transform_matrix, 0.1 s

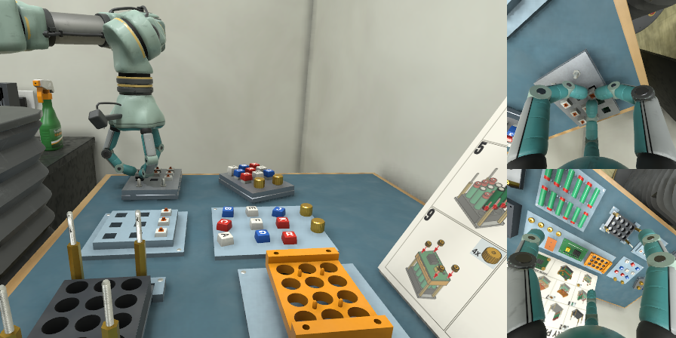R 419 -292 1076, 0 0 -100, 0 100 0, 142, tips 0 -82 147, 71 41 147, -71 41 147. L 342 190 830, 0 0 -100, -100 -1 0, 13, tips 0 15 133, 13 -7 133, -12 -7 133. Camera 456 -429 1025, 15 95 -28, 99 -15 4
right matrix: -1.000 0.000 -0.002 0.419 0.000 1.000 0.000 -0.292 0.002 0.000 -1.000 1.076; gripper: 0.142; thumb: 0.000 -0.082 0.147; index: 0.071 0.041 0.147; middle: -0.071 0.041 0.147
left matrix: 0.006 -1.000 0.002 0.342 -1.000 -0.006 -0.001 0.190 0.001 -0.002 -1.000 0.830; gripper: 0.013; thumb: 0.000 0.015 0.133; index: 0.013 -0.007 0.133; middle: -0.012 -0.007 0.133

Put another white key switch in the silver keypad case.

left matrix: 0.008 -1.000 0.001 0.342 -1.000 -0.008 -0.001 0.190 0.001 -0.001 -1.000 0.823; gripper: 0.000; thumb: 0.000 0.004 0.125; index: -0.004 0.002 0.119; middle: 0.004 0.002 0.120
